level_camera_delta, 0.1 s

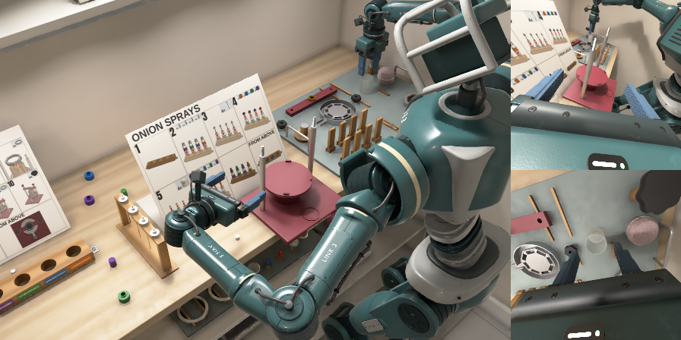R 355 952 1561, -1 100 0, 78 0 63, 61. L -60 854 893, 57 21 79, 81 0 -58, 109. Base. Camera 1057, -2 67 74, 100 3 0

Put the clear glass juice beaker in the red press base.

R499508504499500499500 L500500500
